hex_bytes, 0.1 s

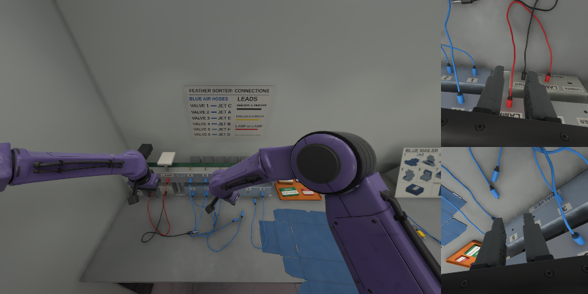R 42 604 381, 19 94 29, -84 0 54, 26. L -282 536 366, 1 99 13, -100 0 9, 29. Base. Head 0 38. Camera 787, 0 62 79, 100 0 0

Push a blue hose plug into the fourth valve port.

8427AE8B28417F08AAB9C800800800800800800AFC800800800800800
